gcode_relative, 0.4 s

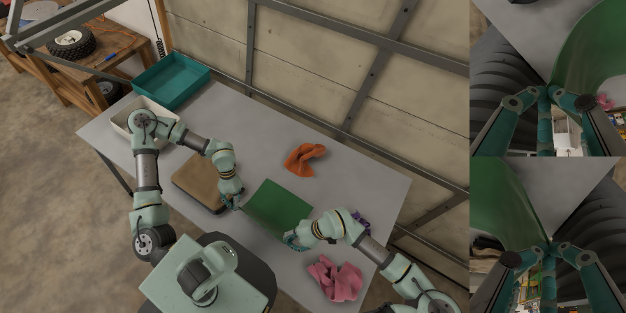R 339 -104 1009, -22 38 -90, -97 1 24, 1, tips 0 -7 148, 7 5 147, -8 6 149. L 335 136 998, -23 -38 -90, 97 -1 -24, 0, tips 0 8 149, 6 -4 149, -3 -7 148. Base. Camera 1 -114 1959, 45 33 -83, 59 -81 0

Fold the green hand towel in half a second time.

T1 G91 G1 X17.2 Y-0.3 Z-0.1 A-0.4 B-0.2 C0.0 S0.0
T2 G91 G1 X18.2 Y-1.6 Z-0.1 A0.7 B0.0 C0.0 S2.7
